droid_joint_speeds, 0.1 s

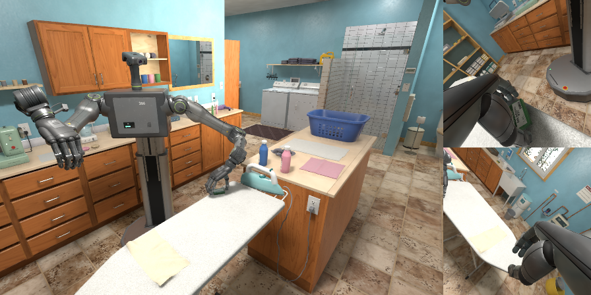R joints 78 11 61 44 -102 -30, 804 -44 1273, 5 -2 -100, 47 88 0, 26, tips 18 33 148, 25 78 149, 5 78 149, -15 78 145, -33 81 130. L joints -4 60 104 94 -80 -71, 414 490 899, 0 0 -100, -18 98 0, 84, tips 18 -5 148, 25 -107 149, 5 -107 149, -15 -107 145, -33 -109 129. Torso joints 817. Camera 1574 434 1611, -93 6 -36, 7 100 -1

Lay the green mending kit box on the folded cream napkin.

[0.00, 0.00, 0.00, 0.00, 0.00, 0.00, 0.77, 0.000, 0.000, 0.000, 0.000, 0.000, 0.000, 0.000, 0.000, 0.000, 0.000, 0.000, 0.000, 0.000, 0.000, 0.000, 0.00, 0.00, 0.00, 0.00, 0.00, 0.00, 0.32, 0.000, -0.030, 0.000, 0.000, 0.044, 0.000, 0.000, 0.024, 0.000, 0.000, 0.024, 0.000, 0.000, 0.035, 0.004, 0.000]
